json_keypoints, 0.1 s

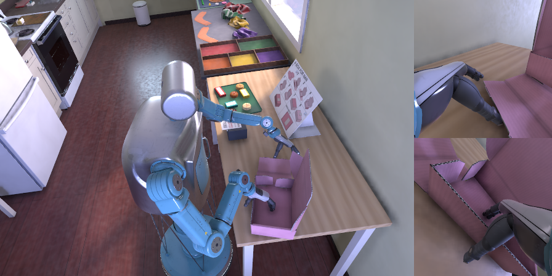R 376 -42 22, -8 -7 -99, 100 -1 -8, 96, tips 15 -12 123, 21 104 125, 4 106 125. L 522 240 26, -2 -59 -81, -99 10 -5, 96, tips 15 12 123, 21 -103 125, 4 -106 125. Base. Camera 314 -747 1166, -14 70 -70, 99 10 -9
{"right": {"points": [385.4, -33.9, 140.9, 317.8, -41.3, 26.2, 433.4, -42.3, 16.9], "thumb": [15.2, -12.2, 122.9], "index": [21.3, 103.9, 124.8], "middle": [3.7, 106.1, 125.3]}, "left": {"points": [525.0, 310.7, 122.6, 464.8, 245.7, 23.1, 580.0, 234.1, 28.5], "thumb": [15.0, 12.3, 123.0], "index": [21.2, -102.9, 125.2], "middle": [4.5, -106.1, 125.4]}, "base": [0.0, 0.0, 0.000]}

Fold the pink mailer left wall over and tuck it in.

{"right": {"points": [383.7, -34.3, 128.9, 315.9, -41.8, 14.4, 431.4, -42.7, 4.7], "thumb": [15.2, -9.2, 123.9], "index": [21.3, 102.9, 124.8], "middle": [3.7, 103.1, 125.3]}, "left": {"points": [524.6, 303.8, 100.5, 464.2, 220.5, 15.8, 579.4, 209.2, 24.2], "thumb": [15.0, 12.3, 122.6], "index": [21.3, -105.8, 124.0], "middle": [4.5, -106.3, 125.3]}, "base": [0.0, -0.1, 0.000]}
